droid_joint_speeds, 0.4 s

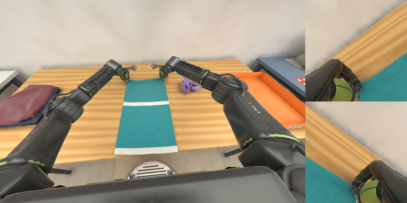R joints 76 21 -84 56 54 -48 45, 706 -126 30, 7 9 -99, 100 3 7, 0, tips 14 46 121, 18 60 126, 4 56 125, -12 50 122, -28 53 109. L joints 67 17 -63 56 41 -56 37, 704 121 28, 6 -7 -100, -100 3 -7, 0, tips 16 -45 122, 17 -58 126, 4 -53 124, -13 -50 121, -28 -52 109. Torso joints 367. Base. Head -5 52. Camera 100 -7 528, 61 -5 -79, -9 -100 0

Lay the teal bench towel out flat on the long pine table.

[0.00, 0.03, -0.01, 0.08, -0.10, 0.02, 0.11, 1.00, 0.000, 0.000, 0.000, 0.000, 0.000, 0.000, 0.000, 0.000, 0.000, 0.000, 0.000, 0.000, 0.000, 0.000, 0.000, -0.02, 0.03, 0.00, 0.07, -0.05, 0.04, 0.04, 1.00, 0.000, 0.000, 0.000, 0.000, 0.000, 0.000, 0.000, 0.000, 0.000, 0.000, 0.000, 0.000, 0.000, 0.000, 0.000, 0.000, 0.000, 0.000, 0.000, 0.00, 0.00]
